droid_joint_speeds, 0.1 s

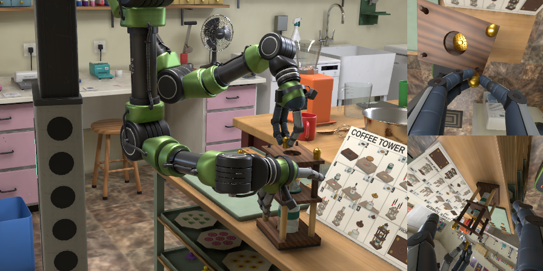R joints 71 -6 104 82 -88 133, 379 -442 225, 57 54 -62, -81 22 -55, 126, tips 0 -75 146, 12 74 147, -12 74 147. L joints -51 32 87 19 -84 155, 439 -275 303, -1 0 -100, 17 -99 0, 8, tips 0 14 144, 12 -10 146, -12 -13 147. Torso joints 710. Base. Camera -198 -1606 725, 28 92 -27, 96 -29 2

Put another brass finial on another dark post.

[0.00, 0.00, -0.01, 0.00, 0.00, 0.00, 0.00, 0.000, 0.000, 0.000, 0.000, 0.000, 0.000, 0.000, 0.000, 0.000, -0.02, 0.01, -0.14, 0.00, 0.13, -0.03, 1.00, 0.000, 0.010, 0.005, 0.000, -0.010, 0.005, 0.000, 0.000, 0.000, 0.000, 0.000, 0.000, 0.00]
